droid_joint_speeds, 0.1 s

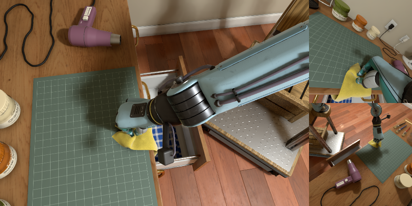R joints 5 38 -30 97 -17 20 55, 833 -410 839, 0 0 -100, 41 -91 0, 0, tips 12 38 125, 18 50 125, 6 45 63, -10 43 56, -22 42 51. Torso joints 481. Camera 973 -278 1425, -37 -21 -90, -57 82 5

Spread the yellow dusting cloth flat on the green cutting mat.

[0.27, 0.09, 0.23, -0.28, 0.05, 0.08, -0.25, 1.00, 0.000, 0.000, 0.000, 0.000, 0.000, 0.000, 0.000, 0.000, 0.000, 0.000, 0.000, 0.000, 0.000, 0.000, 0.000, 0.000]
